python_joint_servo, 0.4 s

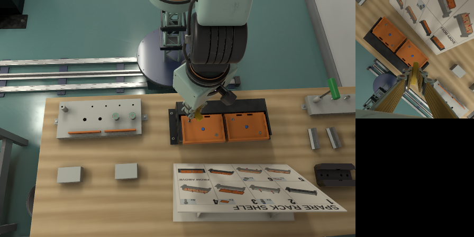R joints 0 41 115 1 24 143, 723 -2 194, 0 1 -100, 58 -82 -1, 17. Torso joints 310. Base. Camera 977 -108 871, -32 8 -94, 7 100 6
arm.servo_j([0.005, 0.708, 2.007, 0.018, 0.425, 2.504])
arm.gripper.move(0.017)
torso.move(0.310)
base.move(0.000, 0.000, 0.000)

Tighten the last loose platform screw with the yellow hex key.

arm.servo_j([0.006, 0.700, 2.007, 0.014, 0.433, 2.820])
arm.gripper.move(0.000)
